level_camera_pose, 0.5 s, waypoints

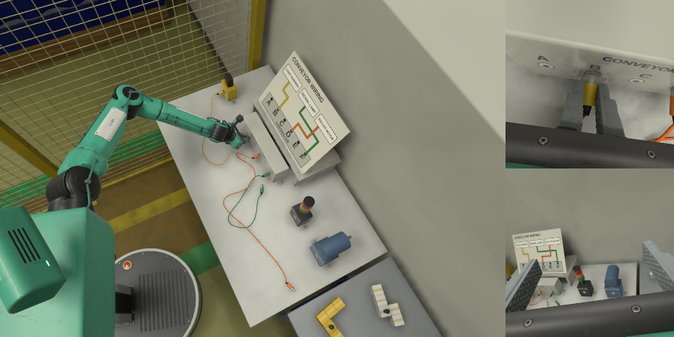R 12 799 -105, 71 15 69, 68 10 -73, 110. L 32 1406 754, 57 77 28, 45 -1 -89, 13. Base. Camera 1460, 4 92 39, 100 -5 0
R503700224571515569568510427110 L508852438557577528545499411013 B500500500

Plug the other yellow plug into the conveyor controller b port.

L508852439558577528545499411000 B500500499
